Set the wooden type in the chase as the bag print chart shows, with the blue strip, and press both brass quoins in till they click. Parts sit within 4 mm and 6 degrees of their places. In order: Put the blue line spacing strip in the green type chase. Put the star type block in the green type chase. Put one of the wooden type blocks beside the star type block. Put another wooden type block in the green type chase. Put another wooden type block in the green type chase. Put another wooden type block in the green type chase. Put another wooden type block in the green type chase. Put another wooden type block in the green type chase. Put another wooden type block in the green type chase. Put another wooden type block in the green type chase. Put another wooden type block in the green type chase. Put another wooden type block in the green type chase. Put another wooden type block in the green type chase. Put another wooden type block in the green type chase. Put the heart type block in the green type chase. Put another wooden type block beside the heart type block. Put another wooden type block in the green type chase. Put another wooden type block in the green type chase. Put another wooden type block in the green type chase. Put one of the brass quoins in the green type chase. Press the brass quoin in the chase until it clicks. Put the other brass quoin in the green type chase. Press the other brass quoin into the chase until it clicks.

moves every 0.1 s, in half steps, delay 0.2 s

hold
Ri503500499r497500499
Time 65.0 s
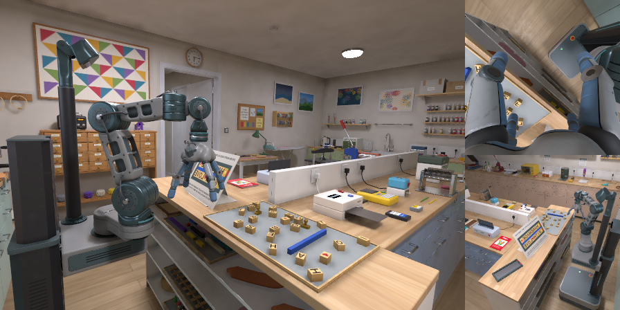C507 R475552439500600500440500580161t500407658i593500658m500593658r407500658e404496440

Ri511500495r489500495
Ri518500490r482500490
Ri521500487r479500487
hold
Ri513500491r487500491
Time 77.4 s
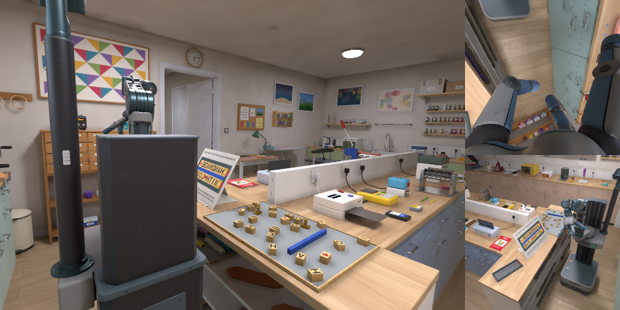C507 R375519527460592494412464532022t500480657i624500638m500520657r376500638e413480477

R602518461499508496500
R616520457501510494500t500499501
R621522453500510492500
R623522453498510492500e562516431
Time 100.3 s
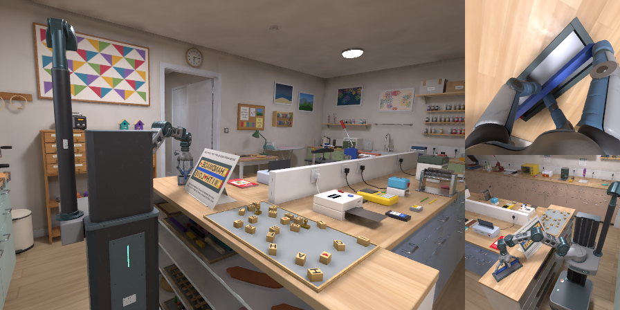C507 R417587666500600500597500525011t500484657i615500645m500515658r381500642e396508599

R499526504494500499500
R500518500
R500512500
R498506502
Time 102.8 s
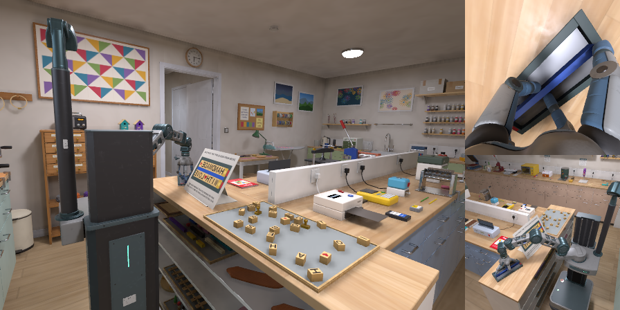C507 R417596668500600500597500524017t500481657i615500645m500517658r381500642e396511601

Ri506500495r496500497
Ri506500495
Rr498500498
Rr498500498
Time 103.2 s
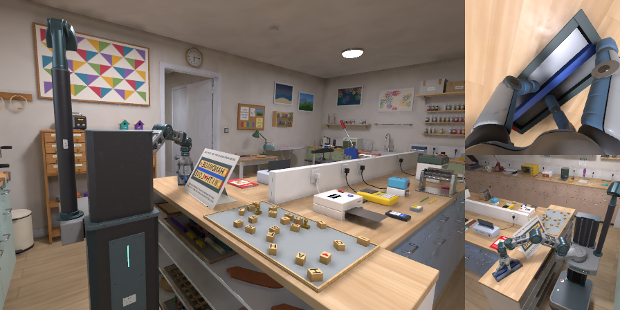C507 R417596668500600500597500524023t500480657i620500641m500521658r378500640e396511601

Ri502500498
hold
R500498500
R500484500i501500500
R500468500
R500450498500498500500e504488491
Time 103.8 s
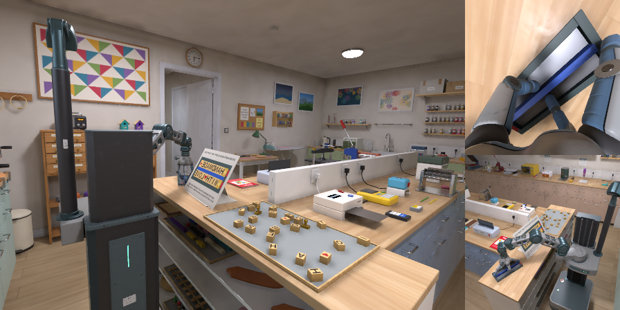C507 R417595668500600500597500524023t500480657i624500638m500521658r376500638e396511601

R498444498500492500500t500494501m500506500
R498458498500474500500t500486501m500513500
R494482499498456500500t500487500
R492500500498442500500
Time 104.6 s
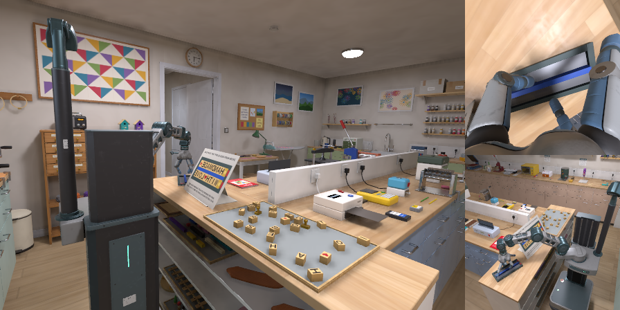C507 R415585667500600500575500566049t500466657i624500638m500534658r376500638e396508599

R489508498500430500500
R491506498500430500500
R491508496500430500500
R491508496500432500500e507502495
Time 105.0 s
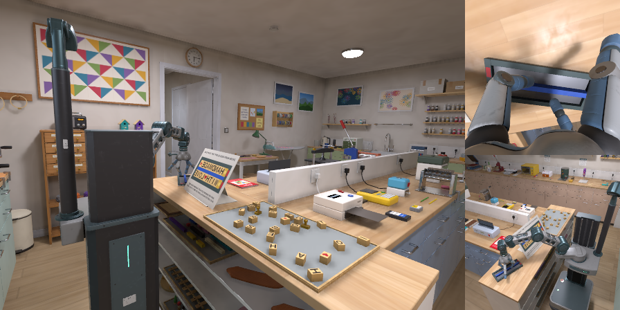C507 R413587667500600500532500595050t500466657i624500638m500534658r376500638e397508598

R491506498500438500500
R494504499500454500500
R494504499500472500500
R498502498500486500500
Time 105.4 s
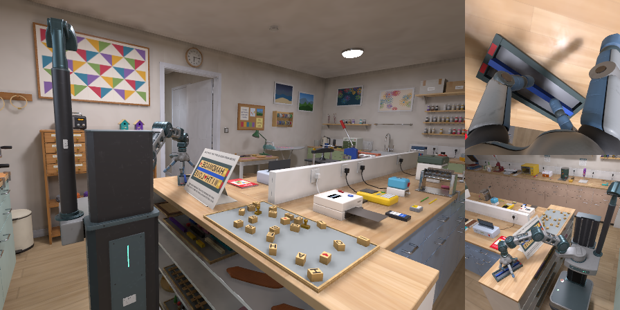C507 R411588666500600500485500599050t500466657i624500638m500534658r376500638e397508597

R502500500
hold
hold
hold
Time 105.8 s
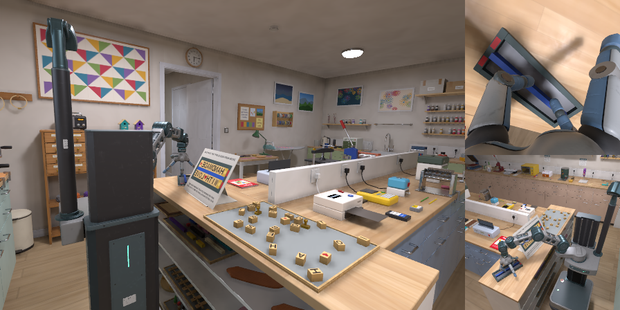C507 R411589666500600500475500597050t500466657i624500638m500534658r376500638e397508597

R500516500
R500532500
R500538500
R500532500
R500522498
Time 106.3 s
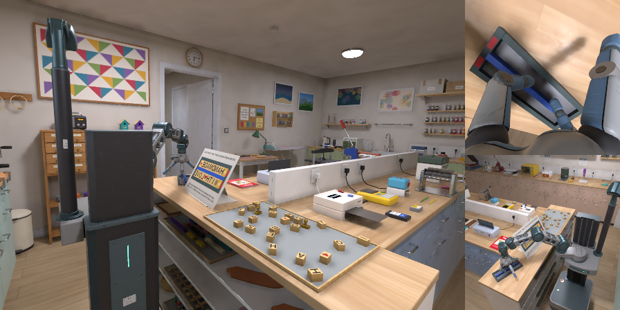C507 R411592666500600500476500597050t500466657i624500638m500534658r376500638e397509598

R500514498
R493506497
R487502496
R481502496m500501500
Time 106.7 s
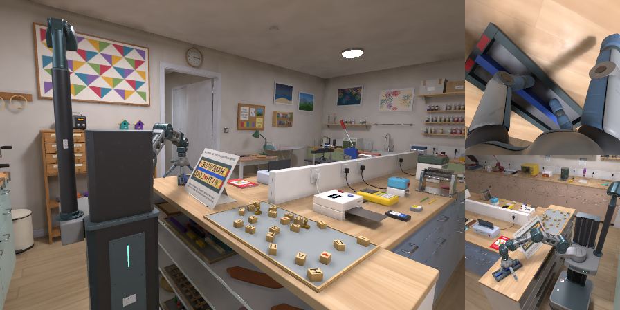C507 R411597666500600500476500597050t500466657i624500638m500534658r376500638e398510598

R476502494
R475502495
R470502494
R460502492
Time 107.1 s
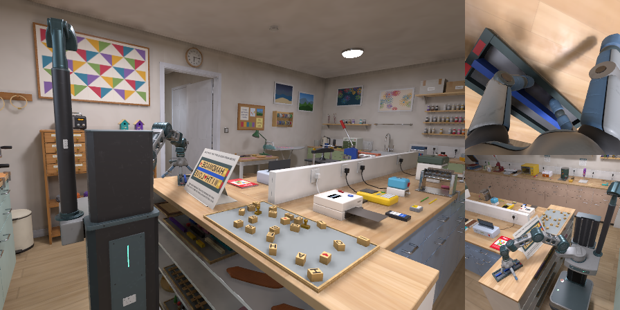C507 R409597666500600501476499597049t500466657i624500638m500534657r376500638e397509598

R455502491
R454502493t500498501
R466502494
R477502496
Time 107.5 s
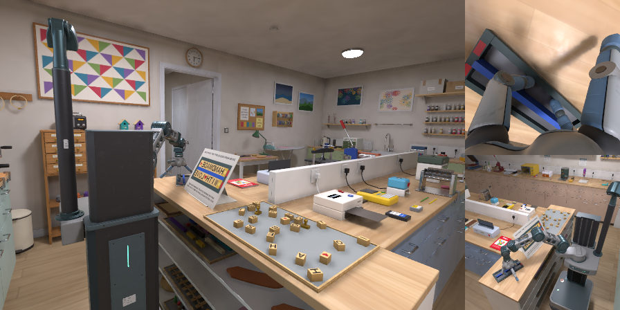C507 R405597664500600501477499597049t500466657i624500638m500535657r376500638e395507597

hold
Rt500498501m500501500
R485502499
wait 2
R492502500t500494500m500505500
R498502500m500506500
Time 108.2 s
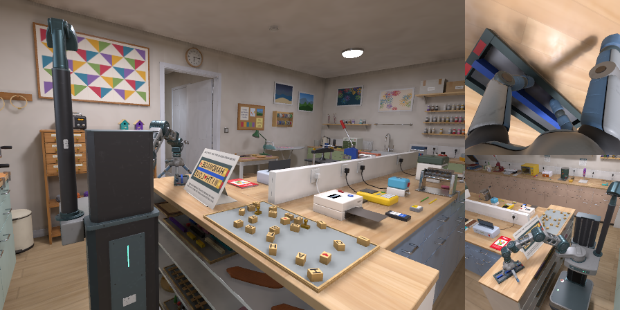C507 R402597664500600500477500597049t500466658i624500638m500534657r376500638e393507597

R504502501t500493500
R507502503m500506501
R507500503t500496501
R506500501t500501500i499500501m500498500r501500501
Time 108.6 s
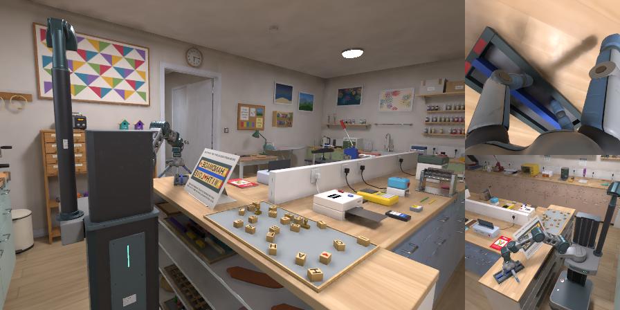C507 R403597664500600500476500597057t500462657i624500638m500538657r376500638e394507597

Rt500503500i498500502m500495499r502500502
R504502499i497500503r503500503
Ri497500503r504500503
Rt500502500i497500503m500497500
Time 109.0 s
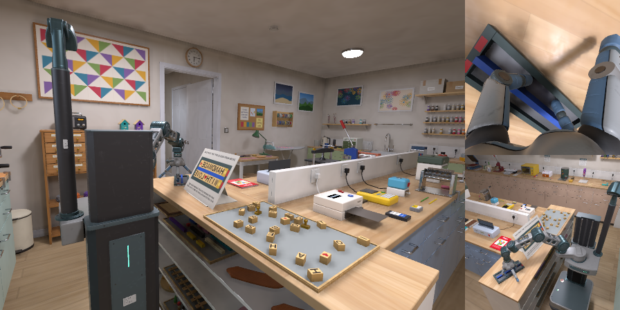C507 R404597665500600500476500597057t500462657i623500639m500538657r377500639e394508597

R500498502t500500501i503500497m500502501r497500497
R498488502
R498472500t500499500
R498452492m500501500
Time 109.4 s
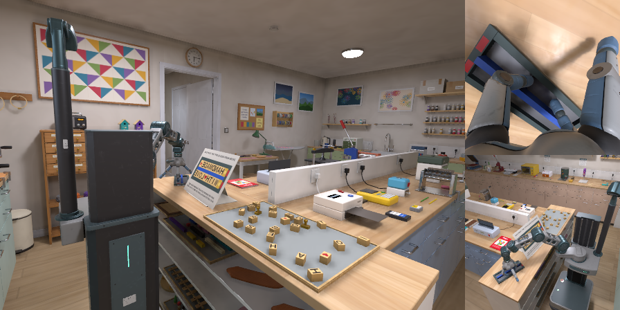C507 R404597664500600500476500597054t500463658i622500640m500536657r379500640e394508597

R498440480500498500500t500507500m500494500
R495440452500494500500t500512500m500488500
R491446426500490500500t500512500m500488500e506442427
R491446404498488500500t500502499m500497499e508438409
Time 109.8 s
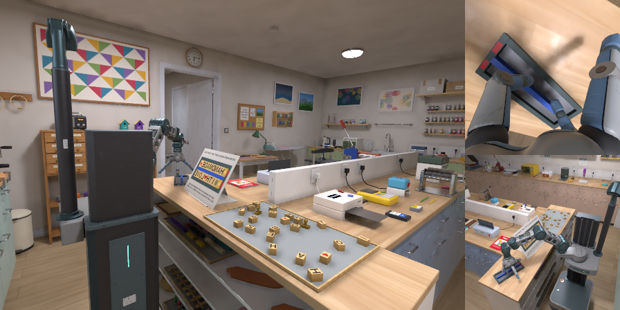C507 R404587662500600500475500597050t500466658i624500638m500535658r376500638e394503594

R493444393498488500500t500503499i498500502m500496499r503500503e506440399
R493446391498490500500i499500500r500500501e505444393
R496446389498492500500t500504499i498500502m500495499r503500503
R506450387i498500502r503500503
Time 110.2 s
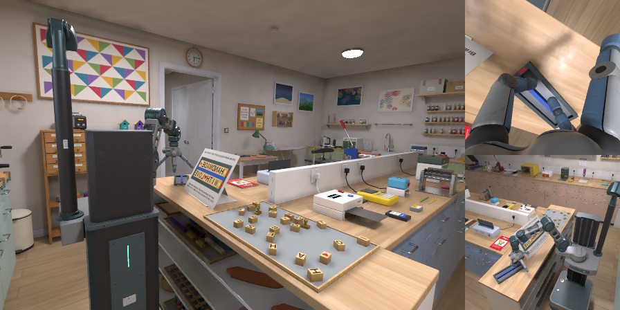C507 R402575642500600501467499594034t500474657i624500639m500527657r377500639e395490575

R514454387496502501500i497500503
R527460389496510501500t500501500m500499500
R539466390498518500500i498500502r501500501
R554474393498526502500t500499501i503500497m500500501r496500496
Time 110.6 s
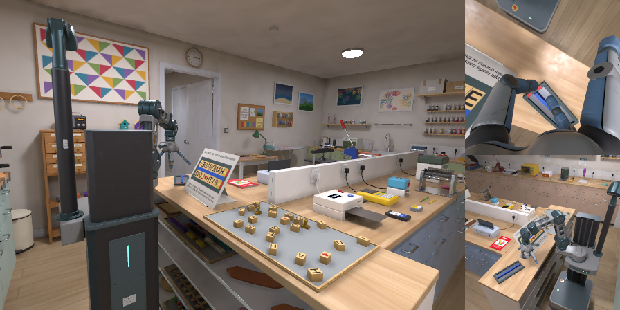C507 R403565618501600501466499594027t500477656i621500641m500523656r380500642e396481551

R563480398496532503500t500499500i502500498m500499500r498500498
R569488405496536501500t500499500i503500497m500500501r496500497e509504423
R570490411498538500500t500501500i500500499m500498500r500500499
R562492424498534500500t500500501i501500499m500499500r499500499
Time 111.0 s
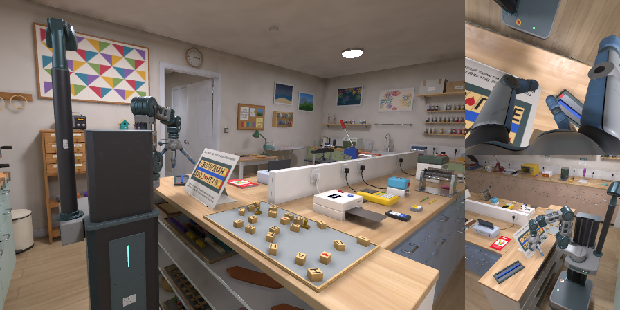C507 R415560596500600501485499599027t500476657i622500640m500523657r378500640e397480529

R548494442498526500500t500501500i498500502m500498499r502500502
R531498463498518498500t500499500i502500499m500501500r498500499
R522500477498512498500t500501499i499500501m500498499r501500501
R510500490i497500503r502500502
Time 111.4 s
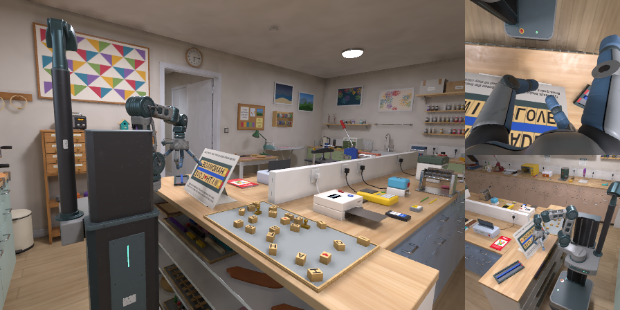C507 R427559582500600501507500600026t500477657i622500640m500521657r378500640e397481517

hold
R500498500500500500500t500501500i496500503r503500503
Ri499500501m500499500
R500500500i499500501
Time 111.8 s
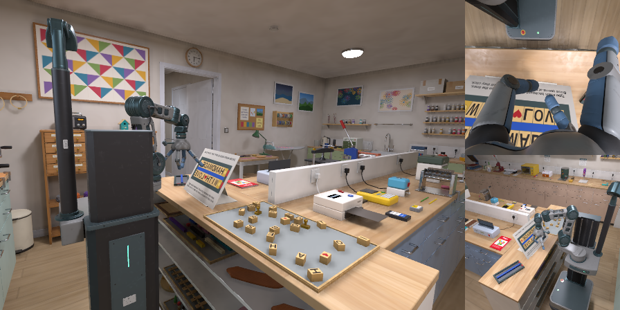C507 R429559579500600500511500599024t500477656i620500642m500520656r379500641e397481516

Ri497500502
Ri499500501 B497500500
B488500500
Ri498500501 B475500499
Ri500500499 B462500498
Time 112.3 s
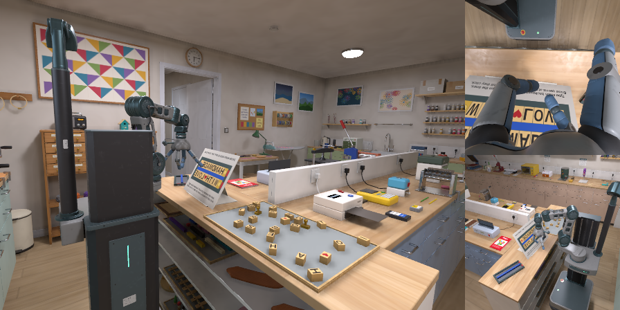C507 R429559579500600500511500599023t500478656i617500644m500519656r381500643e397481515

Ri500500499 B452500498
Ri499500501 B445500498
B440500498
B439500498
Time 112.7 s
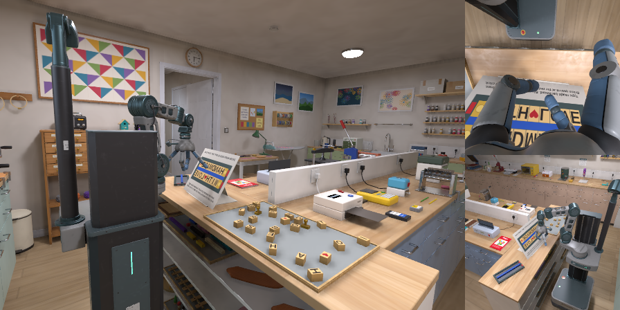C507 R439559567500600500511500599022t500478656i617500644m500519656r381500643e407481503

B442500498
B447500498
Rt500499500i508500493m500501500r495500496 B455500498
Rt500500501i505500496m500499500r497500497 B465500499
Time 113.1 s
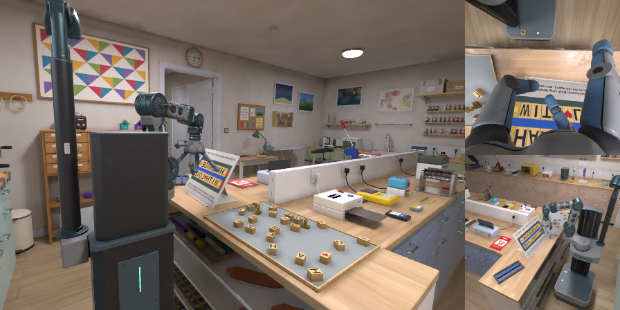C507 R455559545500600500512500599022t500478656i615500645m500519656r381500643e423481482

Rt500500501i502500499m500499500r499500499 B478500499
Rt500501500i497500502r502500501 B491500500
Rt500500501i504500496m500504501r497500498
hold
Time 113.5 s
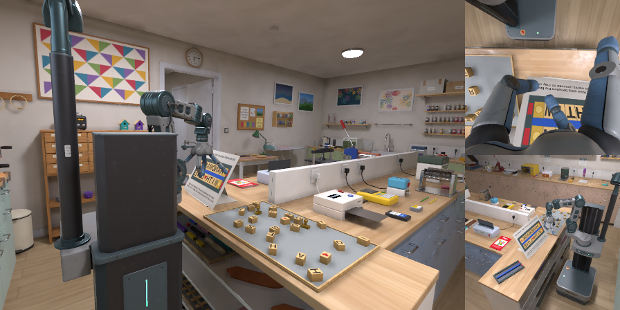C507 R465559532500600500512500599023t500477657i620500641m500519656r378500640e432481469

hold
Ri502500498
hold
Rt500500499
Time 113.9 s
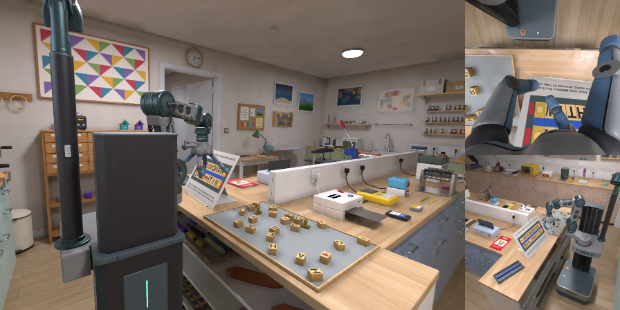C507 R465559532500600500512500599026t500477658i623500638m500522657r376500638e432481469

hold
hold
hold
R513502493500496500500
R529504484500492500500
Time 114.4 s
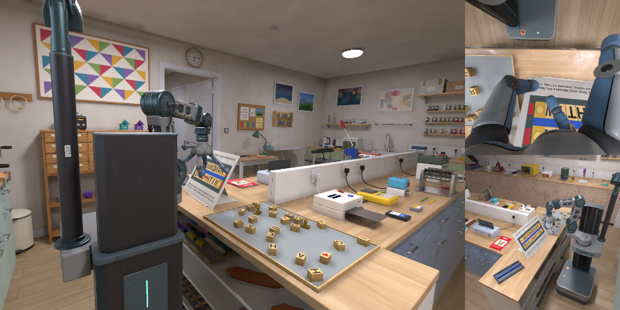C507 R465559532500600500512500599026t500478657i624500638m500523657r376500638e432481469

R559510468500486500500
R583514455500480500500
R602518447500476500500
R609520444500474500500
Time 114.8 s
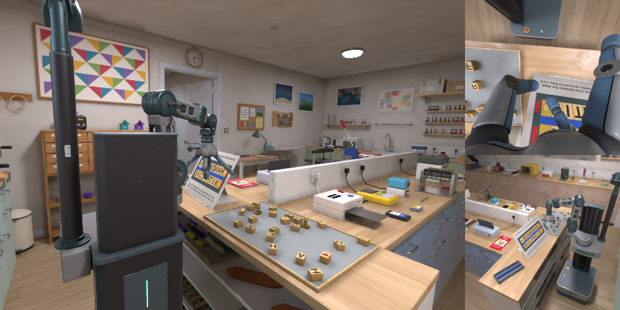C507 R474560528500600500504500600026t500477657i624500638m500523657r376500638e434481469

R613520443500474498500
R615522444500476498500
R618524448500478498500
R619526450500480498500
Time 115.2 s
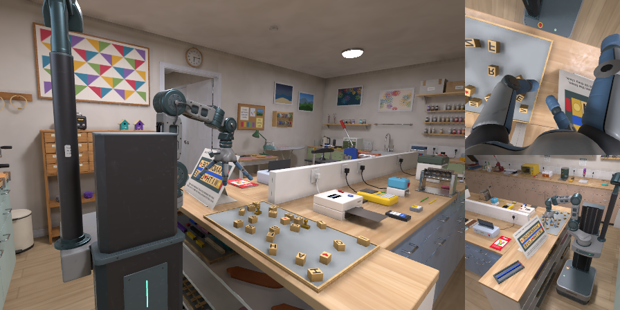C507 R497564516499600500486500599026t500477657i624500638m500523657r376500638e442480470

R619526454502482498500
R620526456502484498500
R620528456499486496500
R620528456499486496500e589544499
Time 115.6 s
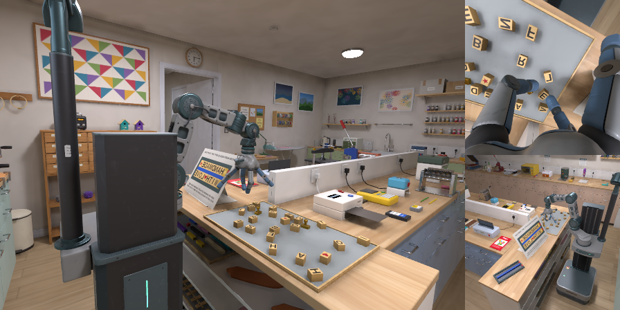C507 R521570505499600500471499596026t500477657i624500638m500523657r376500638e459483473

R618528458500486498500
R616526459502486498500
R601524466502488498500
R582520471499490496500
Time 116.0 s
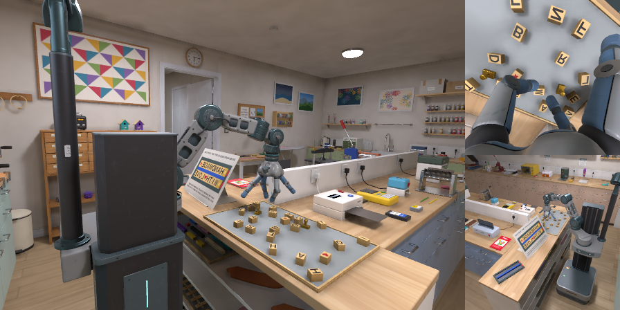C507 R546575496498600500461500592026t500477657i624500638m500523657r376500638e478492474

R557514480499492496500
R537508491
R518502498
hold
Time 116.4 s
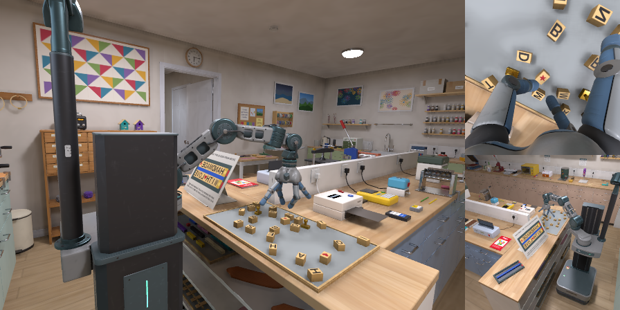C507 R562579490499600500455500589026t500477657i624500638m500523657r376500638e492504474

hold
hold
hold
hold
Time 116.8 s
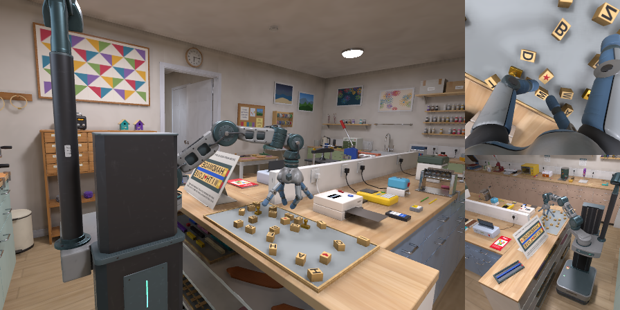C507 R563579490500600500455500589026t500477657i624500638m500523657r376500638e493506474

hold
R496512499
R491528496
R487540494
R487546494
R489546496
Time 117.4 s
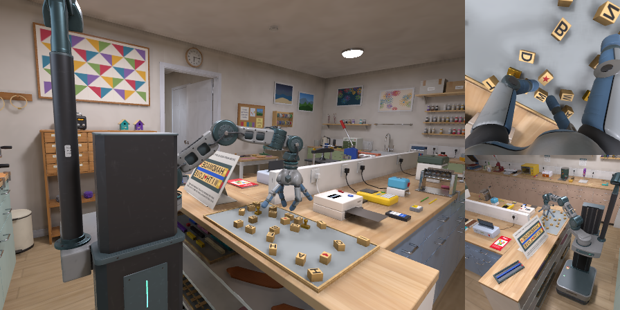C507 R562582489500600500455500589026t500477657i624500638m500523657r376500638e493506474

R493540497
R498530498
R500520500
R500510500
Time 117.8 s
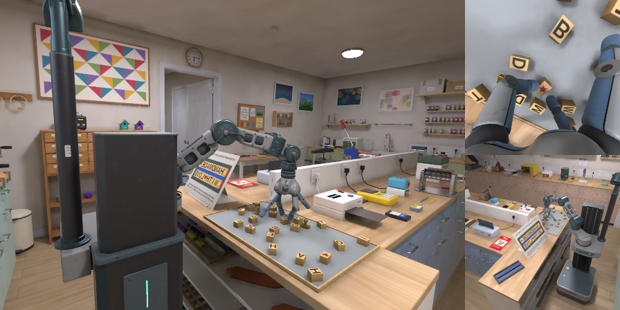C507 R560591489500600500455500589026t500477657i624500638m500523657r376500638e493506473

R500504500
hold
Rt500504500m500496500
hold
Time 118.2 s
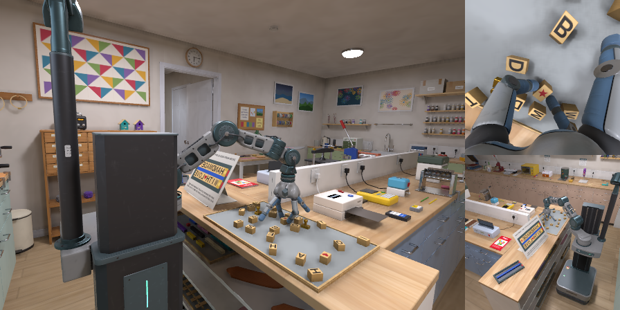C507 R560594489500600500455500589026t500477657i624500638m500523657r376500638e493506473

Rt500504500
Rt500501500m500499500
Rt500502499i499500502m500497498r502500502
Ri497500503r504500503
Rt500503499i496500504m500495498r504500504
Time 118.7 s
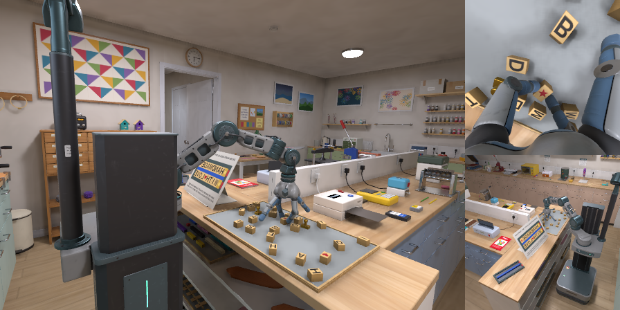C507 R560594489500600500455500589022t500480658i624500638m500521658r376500638e493507473

Ri494500505m500496499r504500504
Ri494500505r506500505
Ri496500503r503500502
R500492500i497500503r501500501
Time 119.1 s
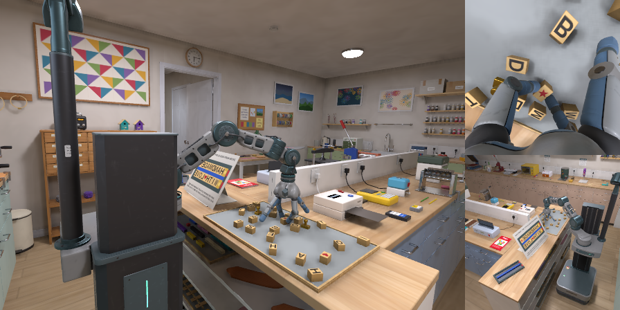C507 R560594489500600500455500589021t500481657i619500642m500520657r380500642e493507473

R500478500i497500502r502500501
R498456500r503500502
R496436503i500500499r502500501
R481434508500504500500i499500500r502500501e476474494
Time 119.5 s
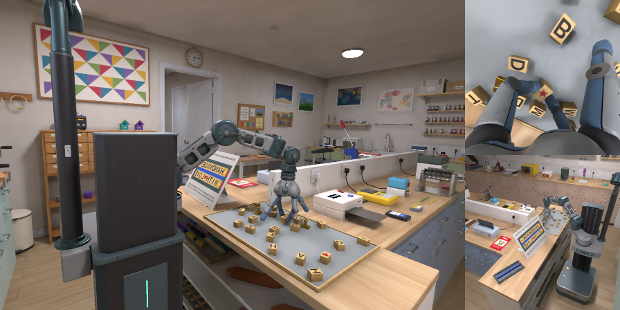C507 R560591488500600500455500589021t500481658i615500646m500520657r384500645e493506473

R458448514500508502500
R431460524500514502500
R407464535500522500500
R388464543500524500500
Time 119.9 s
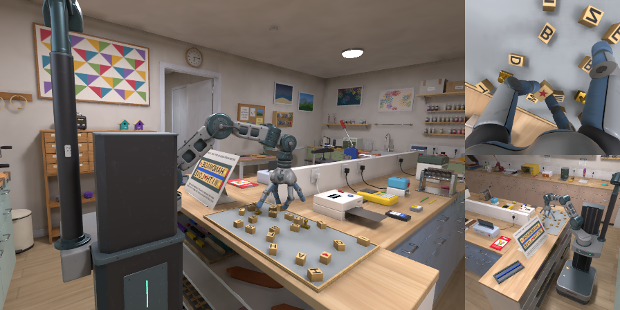C507 R554579490500600500459500591021t500481658i614500646m500520657r386500646e488500472

R382462542500526502500
R384464543500528502500
R385466547498528502500
R383466550499530504500e419476492
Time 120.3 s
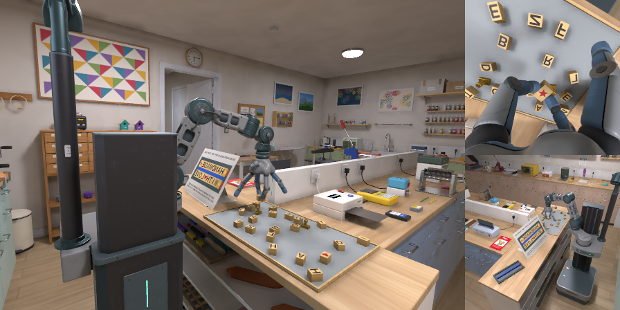C507 R532571499501600500476500597021t500481658i613500646m500520657r387500646e469487473

R384466552501532504500
R387470555500536502500
R390474563500540502500
R396478570501544504500
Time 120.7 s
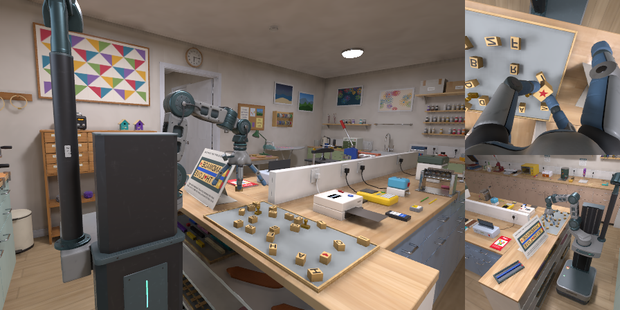C507 R508564509501600500499500600021t500481658i613500646m500520657r387500646e451481471

R402482572501548504500
R416486570498546502500
R433490562498540502500e484500520
R452494546500530502500
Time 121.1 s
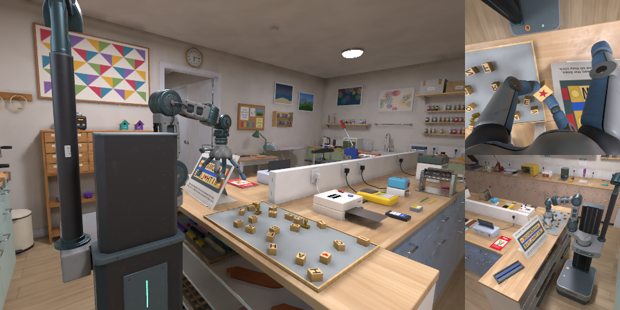C507 R486560524501600500531500595021t500481658i613500646m500520657r387500646e438480472

R469496531500520502500
R483498518500510502500
hold
R500500500502500502500
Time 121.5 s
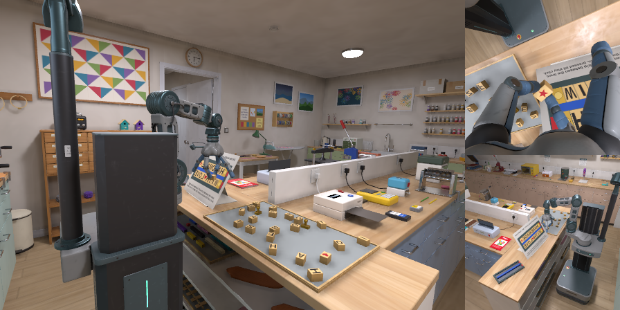C507 R477559533500600499549500587021t500481658i613500646m500520657r387500646e435481475

hold
hold
hold
B505500500
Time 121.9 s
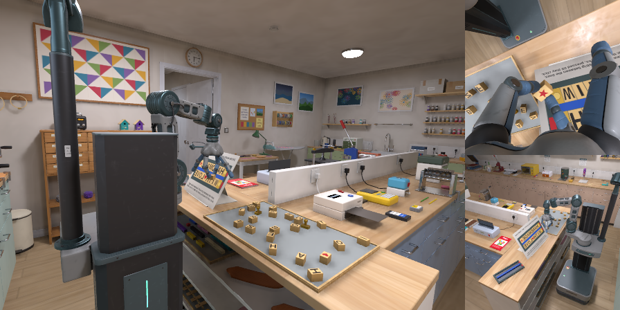C507 R477559533500600500550500587021t500481658i613500646m500520657r387500646e435481476

B515500500
B525500501
B535500501
B543500501
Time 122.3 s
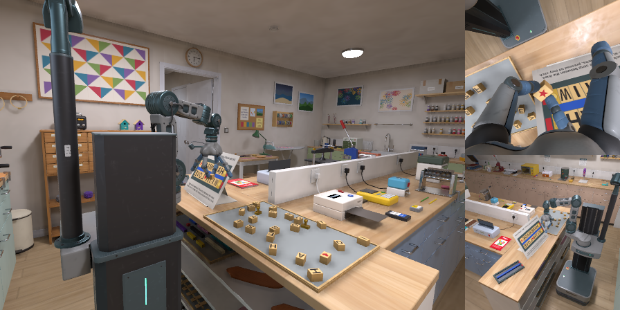C507 R475559536499600501550500587021t500481658i613500646m500520657r387500646e433481478

B551500501
B557500502
B562500502
B565500502
